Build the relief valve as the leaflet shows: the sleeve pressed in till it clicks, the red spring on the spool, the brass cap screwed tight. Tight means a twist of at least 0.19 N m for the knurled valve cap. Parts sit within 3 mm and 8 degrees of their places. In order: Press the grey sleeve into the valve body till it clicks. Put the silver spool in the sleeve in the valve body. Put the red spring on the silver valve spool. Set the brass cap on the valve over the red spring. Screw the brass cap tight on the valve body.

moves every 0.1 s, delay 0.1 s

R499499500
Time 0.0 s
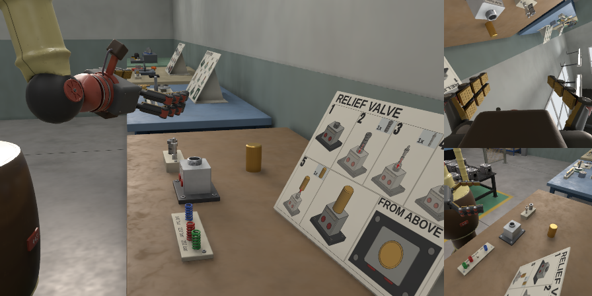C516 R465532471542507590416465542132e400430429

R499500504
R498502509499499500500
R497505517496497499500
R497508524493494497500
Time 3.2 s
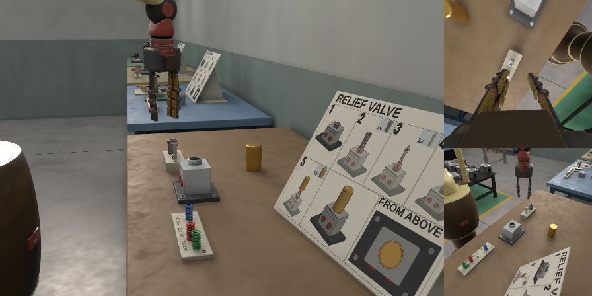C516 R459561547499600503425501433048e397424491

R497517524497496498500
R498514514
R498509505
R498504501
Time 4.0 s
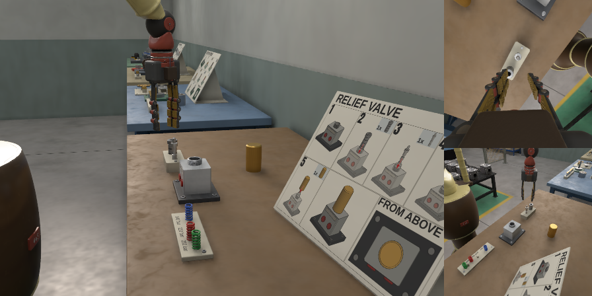C516 R458569554500600500428500431048e400430499

R499498499
hold
hold
R498497498
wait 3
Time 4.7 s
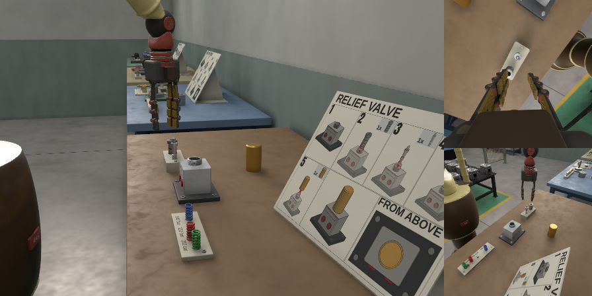C516 R458568554500600500428500431048e400429498

R501500502
R503502505
R507508510
R509513513
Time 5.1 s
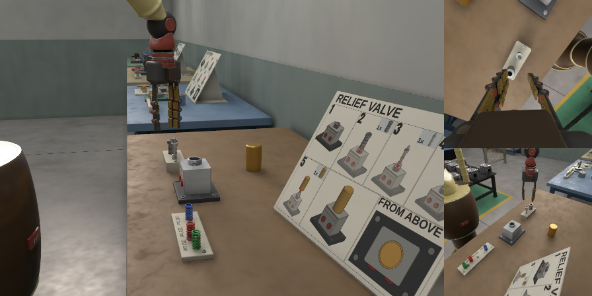C516 R460570557500600500428500431048e402431501

R507520511
R504522507
R501518502
R500511500
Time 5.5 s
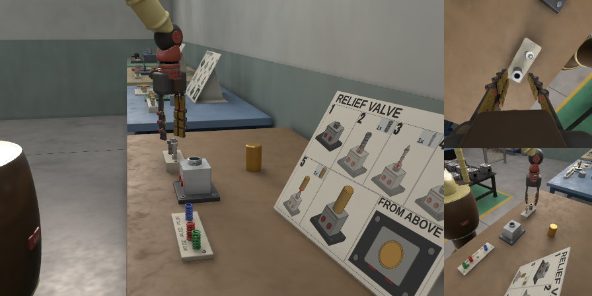C516 R462580560500600499428499431048e407438506

R499504499
hold
hold
R499498499500500500473
hold
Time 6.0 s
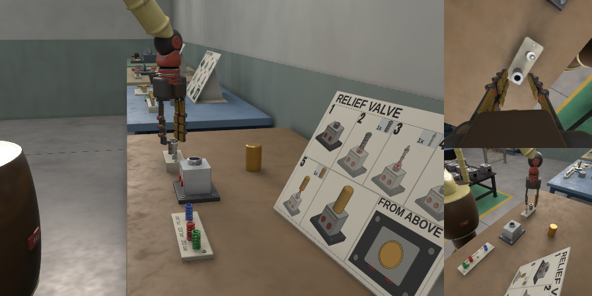C516 R462581560500600500428500431048e407438506

hold
hold
hold
hold
hold
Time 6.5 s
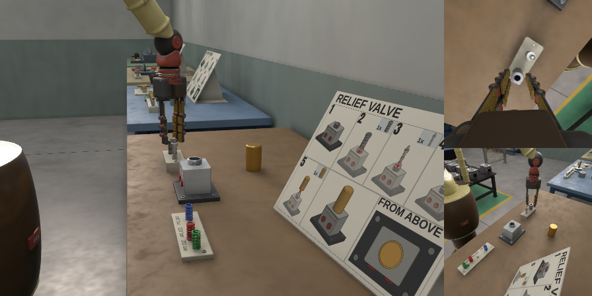C516 R462581560500600500428500431030e407438506

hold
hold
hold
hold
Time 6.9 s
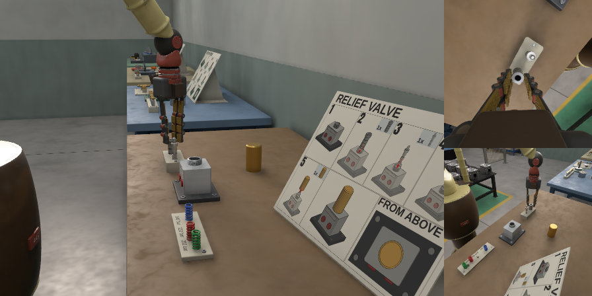C516 R462581560500600500428500431029e407438506

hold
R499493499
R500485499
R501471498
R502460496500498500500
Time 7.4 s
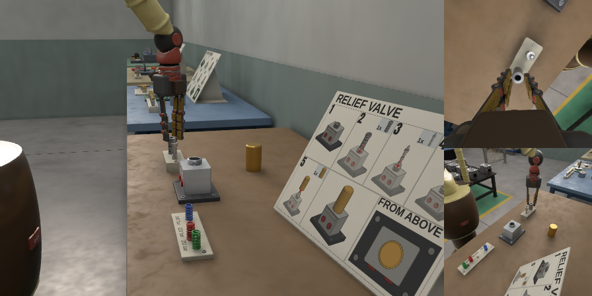C516 R463576560500600500428500431031e405436504

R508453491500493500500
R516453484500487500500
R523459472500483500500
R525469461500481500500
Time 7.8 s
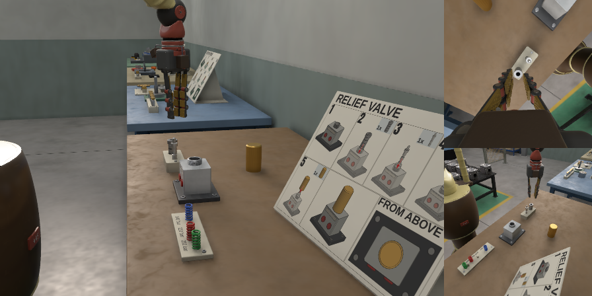C516 R469557554500600501440501420021e402428496

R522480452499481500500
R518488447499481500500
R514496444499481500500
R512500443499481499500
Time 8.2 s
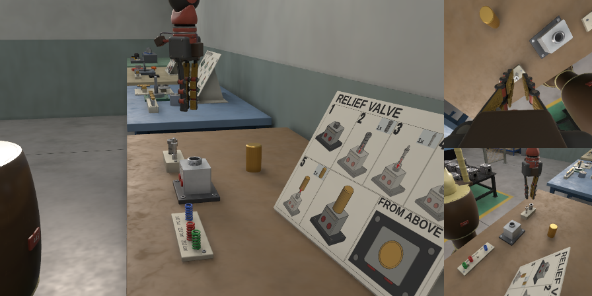C516 R477552533500600501465501406021e402424485

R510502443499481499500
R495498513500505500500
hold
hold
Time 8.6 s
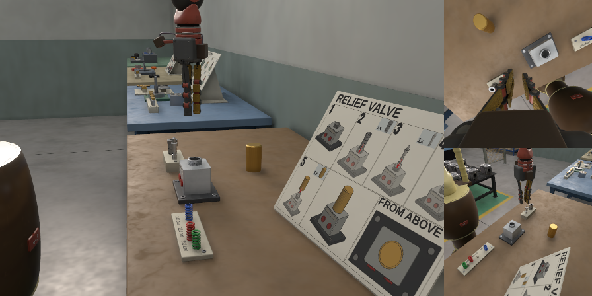C516 R478552530500600501468501405021e402424484

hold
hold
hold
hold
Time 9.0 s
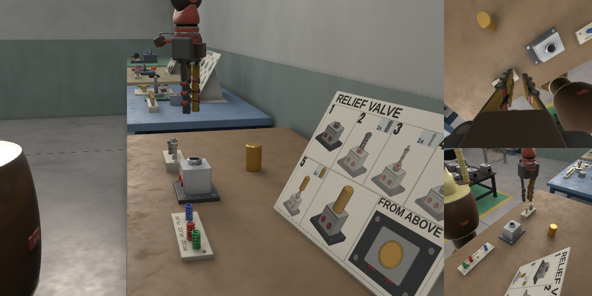C516 R478552530500600501467501405021e402424483

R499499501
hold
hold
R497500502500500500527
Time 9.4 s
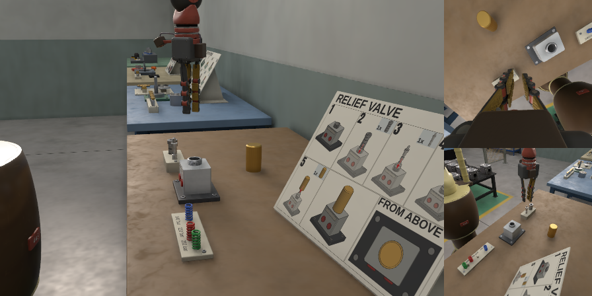C516 R478552530500600501467501405021e402424484

R494503507
R490509515
R487514522
R482518530500501500500
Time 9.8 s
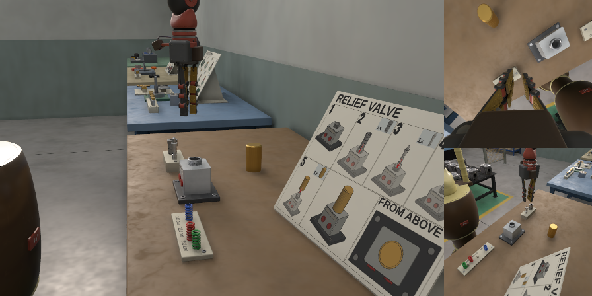C516 R474557538500600500467500406031e403426488

R478519536
R476520538500501500500
R477520538501501500500
R481523533501501500500
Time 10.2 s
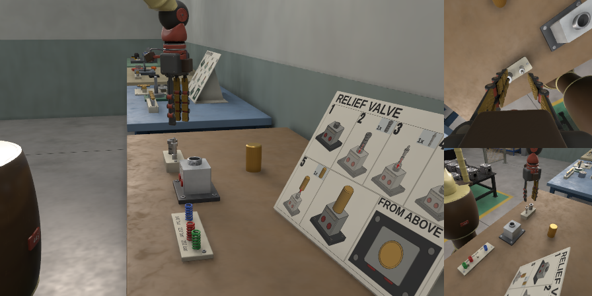C516 R465566553500600499466499406048e403430498

R487525527501501500500
R493526515
R498523505
R500516500
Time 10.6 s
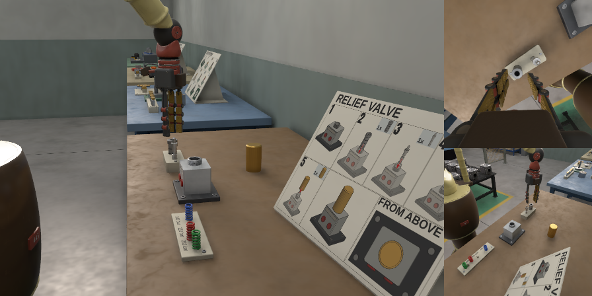C516 R462578561499600499465499406048e406437505

R499511498
R499506498
R499502499
R499500500
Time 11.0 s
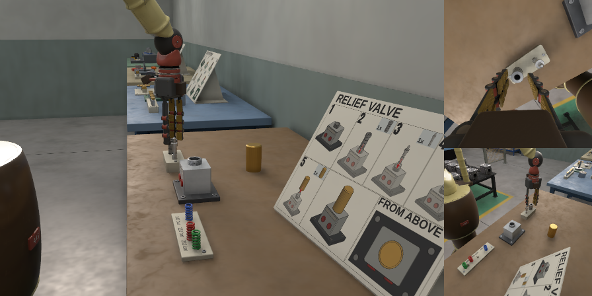C516 R462581560500600500465500406048e407438506

hold
hold
R500498498500500500473
hold
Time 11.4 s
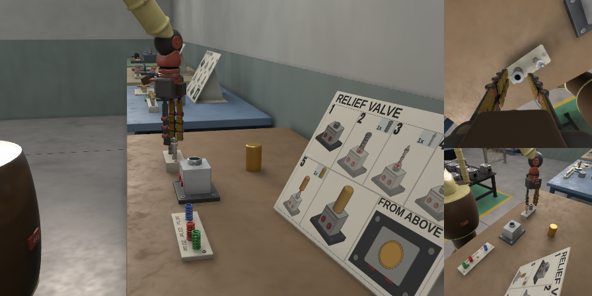C516 R462581561500600500465500406048e407439506

R499498499
hold
hold
hold
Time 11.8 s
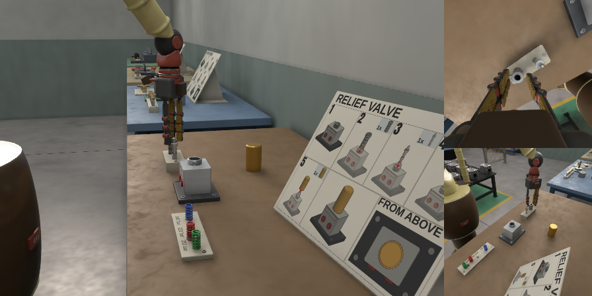C516 R462581561500600500465500406034e407439506

hold
hold
hold
hold
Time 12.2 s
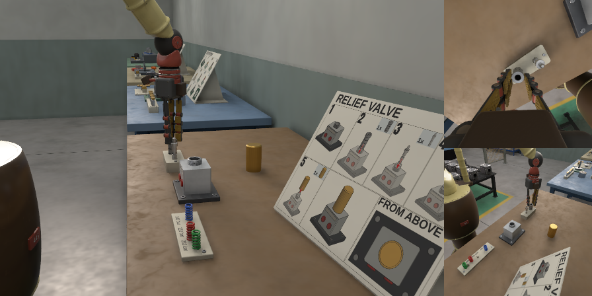C516 R462581561499600500465500406029e407439506

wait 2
R499493499
R499487499
R499476499
R499466497
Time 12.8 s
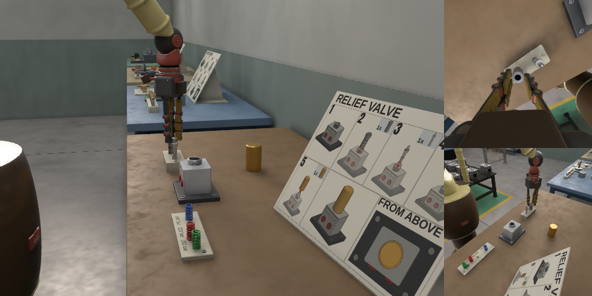C516 R462578561499600500465500406029e405436505

R501456493500496500500
R503451487500491500500
R507454477500487500500
R510461467500485500500
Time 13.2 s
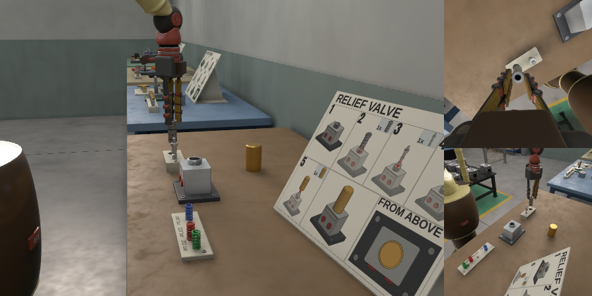C516 R463561557500600500473500404029e400428496

R513471459500484500500
R515480454499484500500
R516490451499484500500
R517496450499484499500
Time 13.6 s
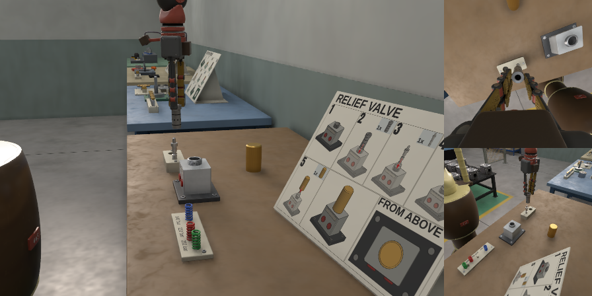C516 R469550540499600501496501400029e398422485

R516501449499484499500
R516502449499484499500
R516504450499484499500
R516505451499485500500
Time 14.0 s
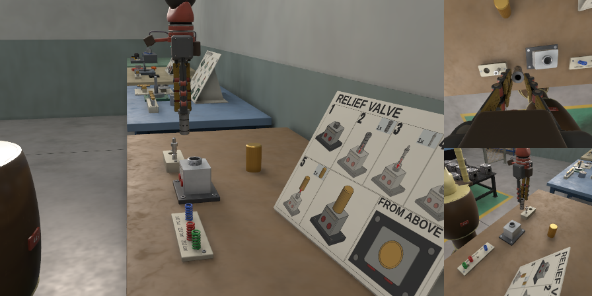C516 R476551519500600501520501402029e399421477

R513505456499490500500
R511504463499495499500
R507503474499498499500
R504502484
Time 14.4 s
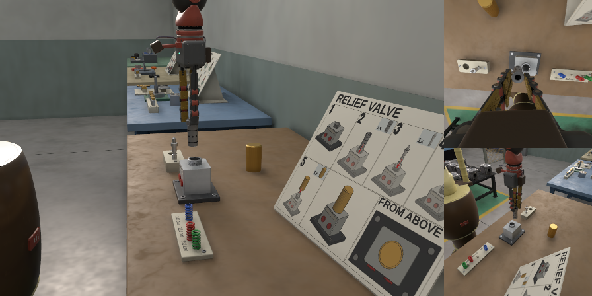C516 R482554502500600500532501405029e402422472

R502502492
R501501496
R499500498
hold
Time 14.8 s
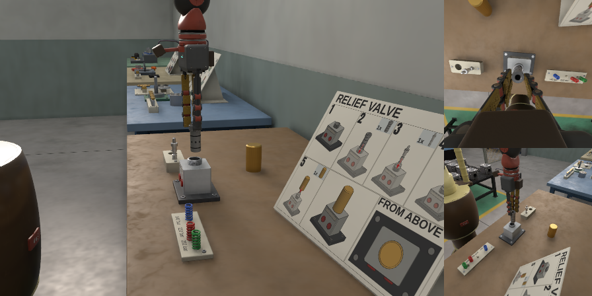C516 R483556499500600500532500405029e403422471

hold
hold
hold
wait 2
R499498499
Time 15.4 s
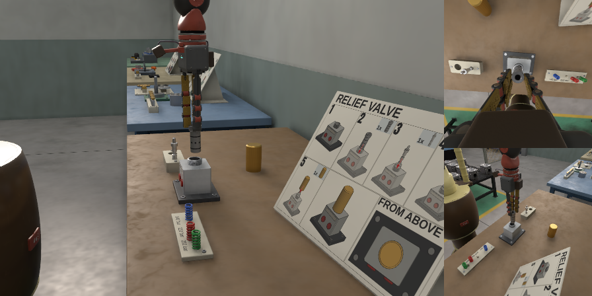C516 R483556499500600500532500405029e403422471

R499500498
R498502498
R498502498
R498502498
R498502498
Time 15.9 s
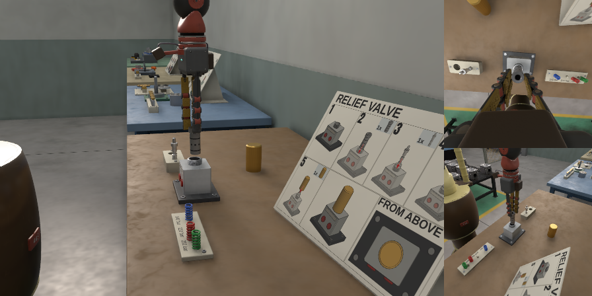C516 R483558499500600500532500405029e404423471

R498502498
R499502498
R499503498
R499503499
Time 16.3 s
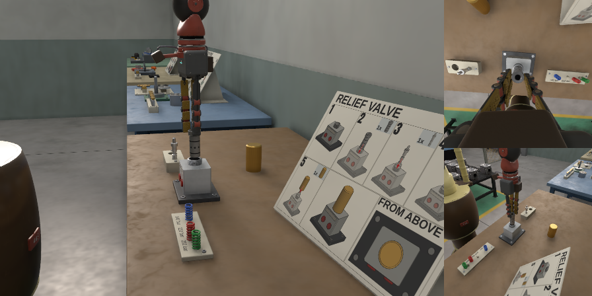C516 R483559498500600500532500405029e405423472

R498503499
R499503499
R499504499
R499503499
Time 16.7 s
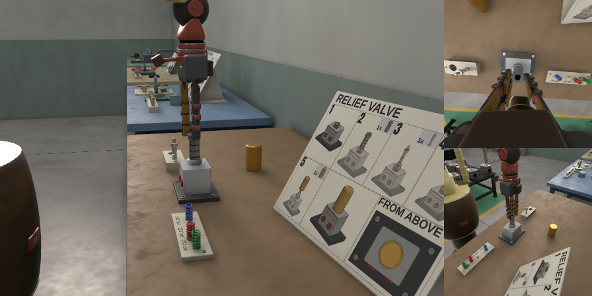C516 R482562498500600500532500405029e406424472

R499503499
R499503499
R499503499
R499502499
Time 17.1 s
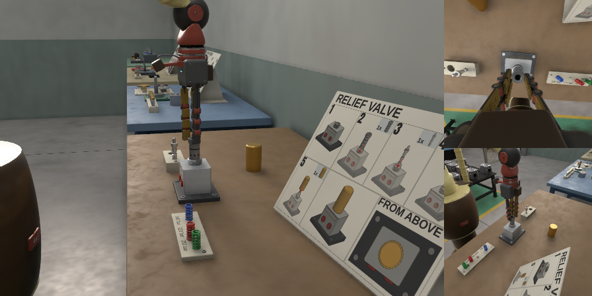C516 R482564498500600500532500405029e407425472

R499503499
R499503499
R499504499
R499503499
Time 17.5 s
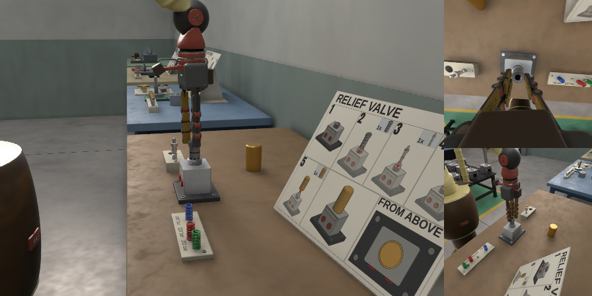C516 R482566498500600500532500405029e408426473

R499503499
R499503499
R499504499
R499504499
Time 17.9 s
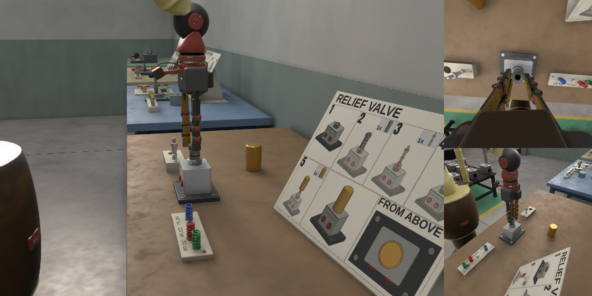C516 R482569498500600500532500405029e409427473

R499503499
R499503499
R499503499
R499503499
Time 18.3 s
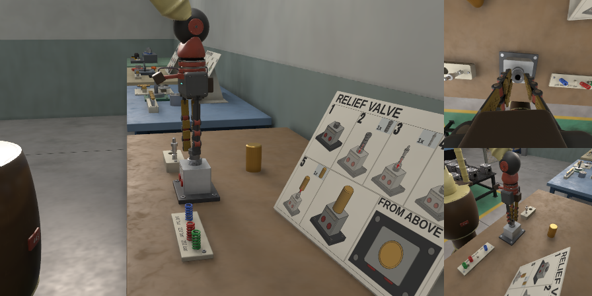C516 R482571498500600500532500405029e410428474

R499502499
R499502499
R499502499
R499501499
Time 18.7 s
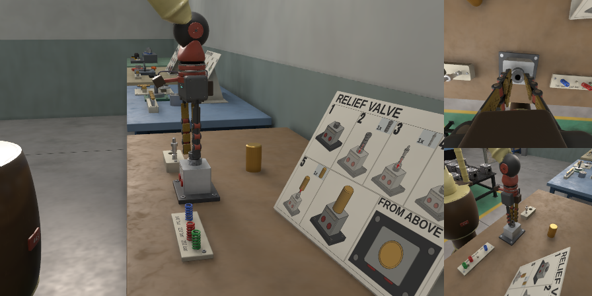C516 R482573498500600500532500405029e411429474

R499501499
R499502499
R499503499
R499504499
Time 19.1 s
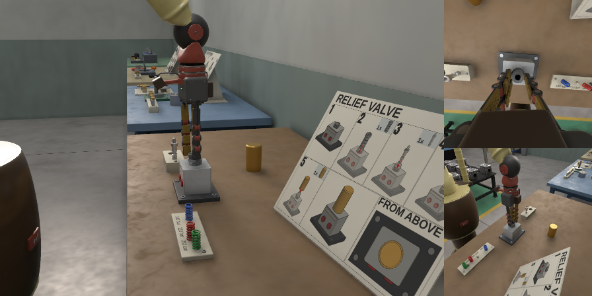C516 R482574498500600500532500405029e412429474

R499505499
R500498499
hold
hold
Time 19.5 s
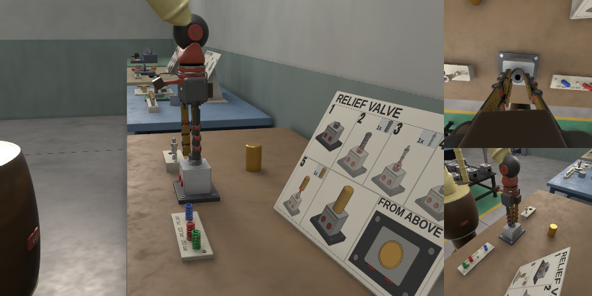C516 R482574498499600500532500405029e412429474

hold
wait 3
R499497499
hold
hold
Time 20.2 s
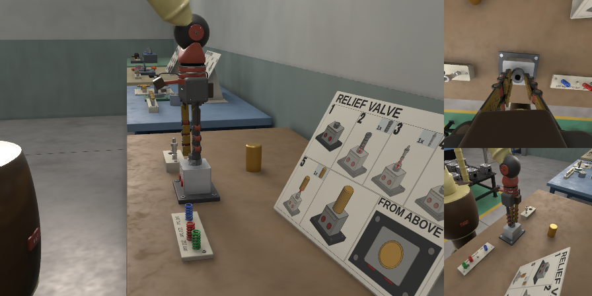C516 R482574498499600500532500405029e412429474

hold
R499496499
hold
hold
R499497499
hold
hold
hold
R499498499
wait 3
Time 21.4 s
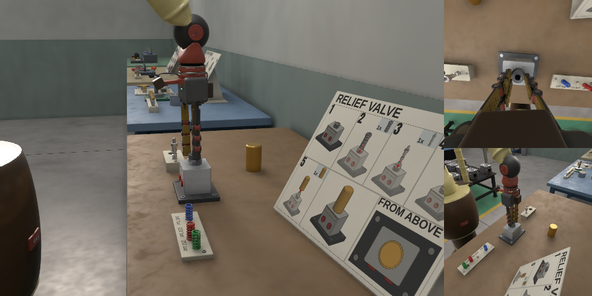C516 R482574498500600500532500405029e412429474

R499498499500500500514
hold
hold
hold
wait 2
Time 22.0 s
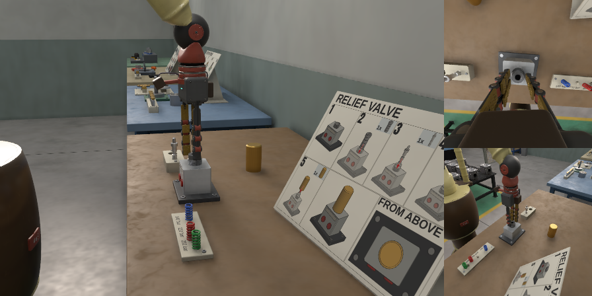C516 R482574498500600500532500405044e412429474

R499497499
R499491499
R498484501
R496479507501499498500
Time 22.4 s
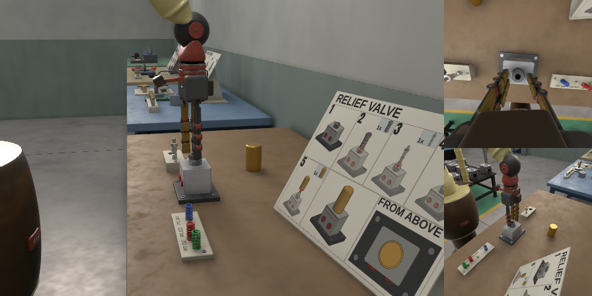C516 R482570499500600500532500405044e410428474

R494478515503497494500
R492482522504495489500
R490488525506494486492
R489492527507493484500
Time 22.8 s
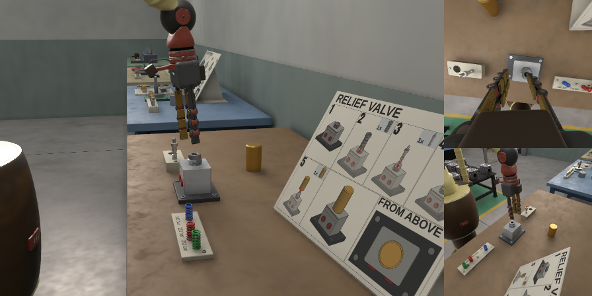C516 R480564507514599506538500408044e399422474

R489494529507492485500
R486495537505490489500
R484497543502489496500
R484499541498490505500
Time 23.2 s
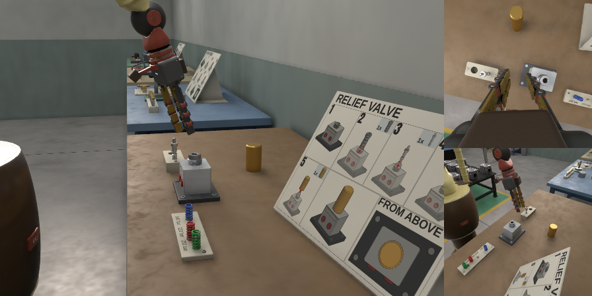C516 R474562523528595515550499414036e391421476

R486502534494491512500
R488502529491492515500
R488503527491493515500
R487504527492494512500
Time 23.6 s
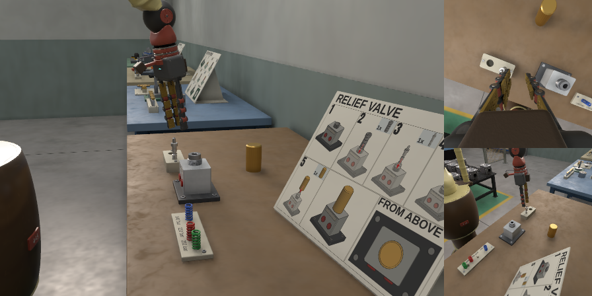C516 R469564538506600504561499421036e398425486

R487506525495496509500
R490507518498498505500
R495506510
R497504504
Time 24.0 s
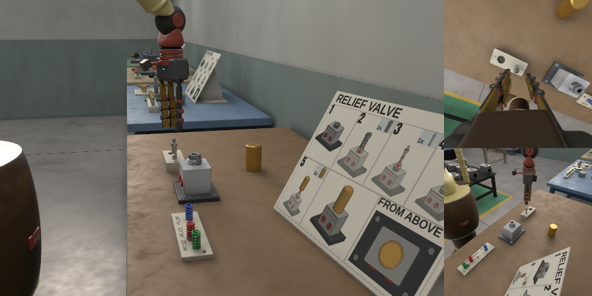C516 R465568545500600500563500423036e402429494

R498502501
R499500500500500500500
hold
R500499499
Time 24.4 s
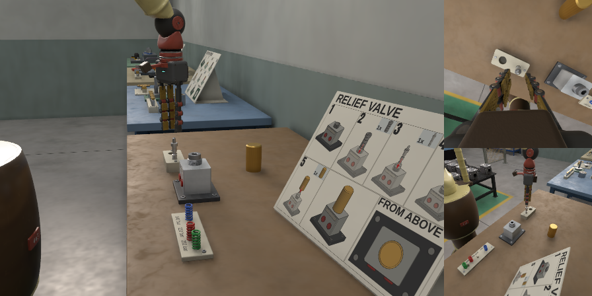C516 R465568546500600500563500423036e403430494

hold
hold
hold
R499502499
R499508499
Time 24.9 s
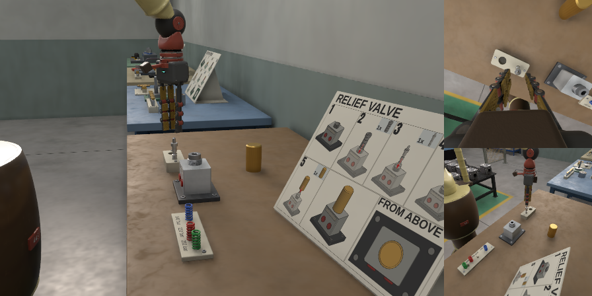C516 R466569546500600500563500423036e403430495

R499517499
R499521499
R499520499
R499513499
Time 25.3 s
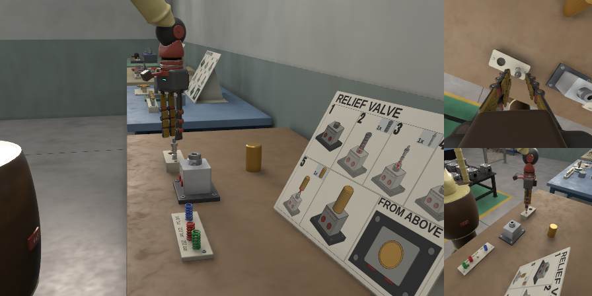C516 R465576546499600500563500423036e407434497

R499505499
hold
hold
R499499499500500499474
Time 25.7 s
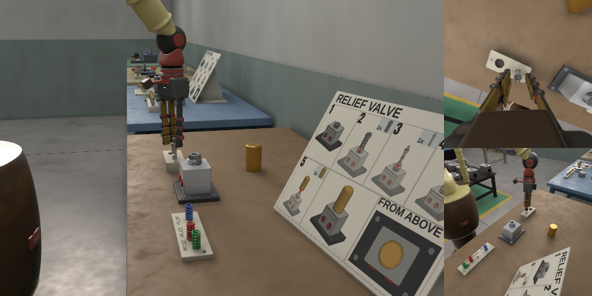C516 R465579546500600500563500423036e407435498

R499499499
R499498499500500500500
hold
hold
